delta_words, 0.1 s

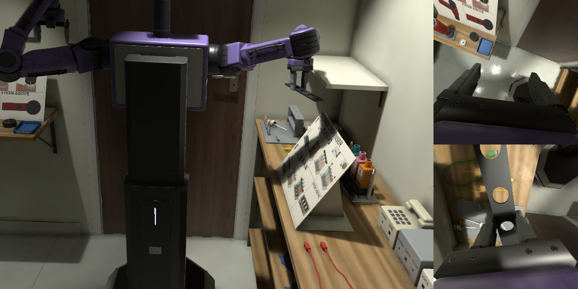R 372 533 1806, 3 100 -3, -95 2 -30, 39. L -632 379 1788, -15 90 41, 98 7 21, 94. Base. Camera 828, 2 41 91, 100 -5 0

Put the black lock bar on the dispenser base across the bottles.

R right 21 up 58 near 36 cw 9 tipleft 2 close 10 L right 0 tipaway 0 B500500500
